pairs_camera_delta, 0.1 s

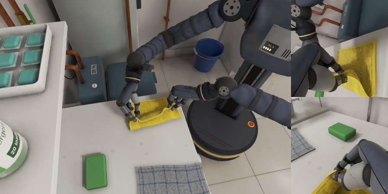R -39 81 741, 37 88 28, -78 46 -43, 0, tips 14 40 124, 16 53 126, 6 45 62, -10 43 56, -22 42 51. L 105 38 768, -43 71 56, 77 61 -18, 0, tips 16 -40 125, 16 -54 126, 6 -45 63, -10 -43 56, -22 -42 51. Camera 1568, 0 -56 -83

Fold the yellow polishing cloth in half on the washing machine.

R: position x=-5 y=-8 z=+11 rotation rx=-5.9 ry=+1.2 rz=-3.3 thumb thumb_x=+7 thumb_y=+40 thumb_z=-24 index index_x=+10 index_y=-43 index_z=-29 middle middle_x=+0 middle_y=+0 middle_z=+0 ring ring_x=+0 ring_y=+0 ring_z=+0 little little_x=+0 little_y=+0 little_z=+0 | L: position x=-4 y=-10 z=+11 rotation rx=-4.1 ry=+2.3 rz=+7.1 thumb thumb_x=+6 thumb_y=-44 thumb_z=-27 index index_x=+10 index_y=+44 index_z=-29 middle middle_x=+0 middle_y=+0 middle_z=+0 ring ring_x=+0 ring_y=+0 ring_z=+0 little little_x=+0 little_y=+0 little_z=+0
